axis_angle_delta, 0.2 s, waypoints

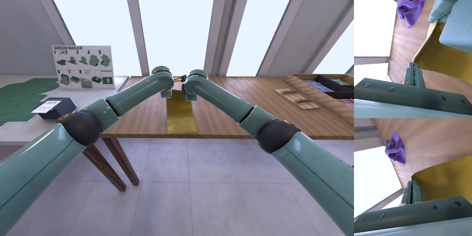R 788 -63 127, 79 4 -61, -61 4 -79, 2. L 800 48 133, 79 -3 -62, -62 -4 -78, 2. Base. Head 0 42. Camera 219 0 449, 74 0 -67, 0 -100 0

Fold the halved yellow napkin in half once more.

right position: 0.3 0.0 0.1; rotation: -0.06 0.27 -0.96 0.4; gripper: 0.0
left position: 0.4 0.1 0.0; rotation: 0.16 -0.97 -0.21 0.2; gripper: 0.0
base: 0.0 0.0 0.0
head: 0.1 0.0
